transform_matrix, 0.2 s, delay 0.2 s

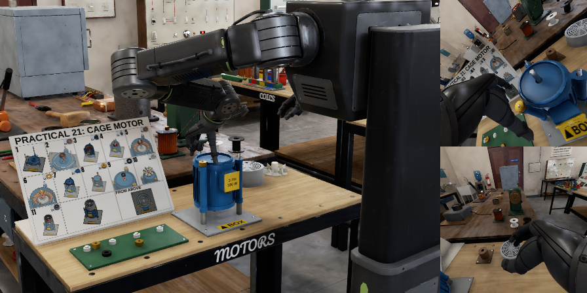R 526 -223 1022, 23 67 -71, 95 -32 0, 35, tips 13 15 104, 20 63 105, 5 63 105, -8 34 56, -18 33 50. L 454 130 966, 0 0 -100, -99 -14 0, 60, tips 13 10 103, 13 -89 104, 5 -36 64, -8 -34 56, -18 -33 51. Base. Camera -796 942 1412, 79 -55 -27, -57 -82 -1
right matrix: 0.227 0.946 0.232 0.526 0.670 -0.325 0.668 -0.223 0.707 0.004 -0.707 1.022; gripper: 0.035; thumb: 0.013 0.015 0.104; index: 0.020 0.063 0.105; middle: 0.005 0.063 0.105; ring: -0.008 0.034 0.056; little: -0.018 0.033 0.050
left matrix: 0.137 -0.991 -0.004 0.454 -0.991 -0.137 -0.003 0.130 0.003 0.004 -1.000 0.966; gripper: 0.060; thumb: 0.013 0.010 0.103; index: 0.013 -0.089 0.104; middle: 0.005 -0.036 0.064; ring: -0.008 -0.034 0.056; little: -0.018 -0.033 0.051
base: 0.000 0.000 0.000

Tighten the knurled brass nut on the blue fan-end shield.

right matrix: 0.227 0.946 0.232 0.526 0.671 -0.325 0.667 -0.223 0.706 0.004 -0.708 1.022; thumb: 0.012 0.016 0.104; middle: 0.005 0.062 0.105; little: -0.017 0.033 0.050
left matrix: 0.128 -0.992 0.001 0.454 -0.992 -0.128 0.003 0.132 -0.003 -0.002 -1.000 0.966; gripper: 0.036; thumb: 0.013 -0.006 0.105; index: 0.012 -0.069 0.105; middle: 0.005 -0.036 0.063; little: -0.018 -0.032 0.051
